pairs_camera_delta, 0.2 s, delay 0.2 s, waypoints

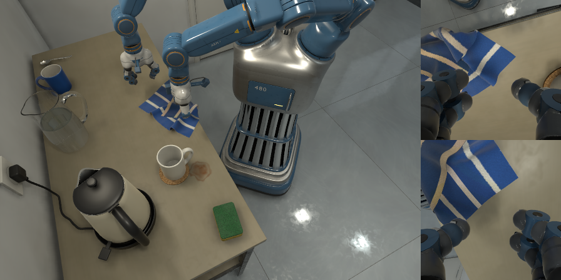R -250 -238 975, 4 56 83, -98 18 -7, 44, tips 0 -34 116, 15 32 117, -15 33 117. L -90 -115 884, 1 57 82, 24 80 -55, 44, tips 0 34 116, 15 -32 117, -15 -33 117. Camera 1584, -4 -56 -83

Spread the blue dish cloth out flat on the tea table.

R: position x=+16 y=+61 z=+20 rotation rx=+0.0 ry=+0.0 rz=+0.1 grip=+1 thumb thumb_x=+0 thumb_y=+1 thumb_z=+0 index index_x=+0 index_y=+0 index_z=+0 middle middle_x=+0 middle_y=-1 middle_z=+0 | L: position x=+1 y=+36 z=+39 thumb thumb_x=+0 thumb_y=+0 thumb_z=+0 index index_x=+0 index_y=-1 index_z=+0 middle middle_x=+0 middle_y=+0 middle_z=+0
